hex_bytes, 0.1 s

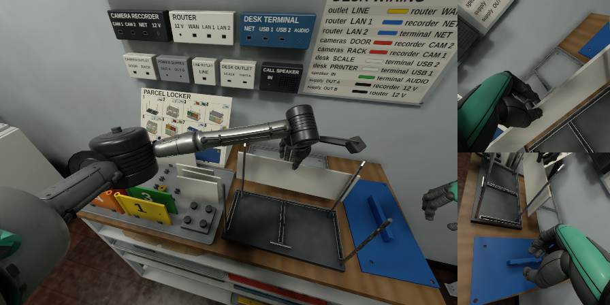R 500 422 227, 0 100 0, -70 0 71, 25, tips 15 27 124, 21 67 126, 4 67 125, -12 67 122, -27 70 109. L 191 395 390, 0 100 2, -41 2 -91, 1, tips 16 -39 125, 22 -55 126, 5 -54 125, -12 -51 122, -28 -50 109. Base. Head 15 40. Camera 614, -1 67 74, 100 1 0

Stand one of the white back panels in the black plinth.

800800800800800800BF4800800800800800800800800800800800800800800800801804897800800800FEB800800800800800800800800800800800800800800800800800800800800
